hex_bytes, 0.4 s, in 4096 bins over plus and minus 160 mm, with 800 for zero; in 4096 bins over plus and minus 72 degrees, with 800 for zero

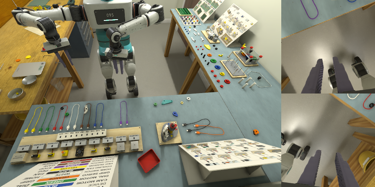R -476 585 662, 0 100 -1, -87 0 -50, 34. L -129 612 628, 1 100 0, -99 1 12, 24. Base. Camera 782, 2 81 59, 100 -2 0

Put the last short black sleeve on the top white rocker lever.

8177EE7FC800800800BB08027F5803800800800D027C87FF7BD
